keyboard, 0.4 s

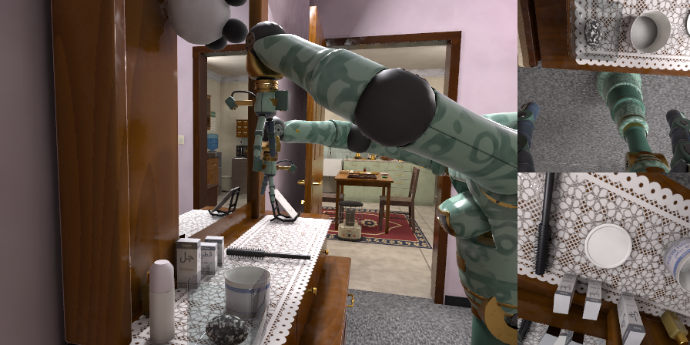R 23 158 900, -6 100 -2, 18 -1 -98, 83, tips 0 -64 87, 0 63 88. L 11 28 594, 0 100 0, 28 0 96, 83, tips 0 50 96, 0 -49 97. Camera 352, 0 10 99, 100 -1 0

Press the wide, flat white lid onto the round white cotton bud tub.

R> a17 f83 s8 q13 j1
